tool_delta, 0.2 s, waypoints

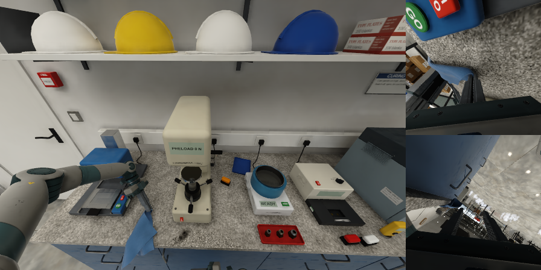R -81 858 117, -96 27 3, 11 48 -87, 60. L -303 771 395, 43 79 -43, 19 39 90, 3. Camera 1658, 0 56 83, 100 0 0

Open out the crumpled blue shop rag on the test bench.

R500500500 L498551479495507512497
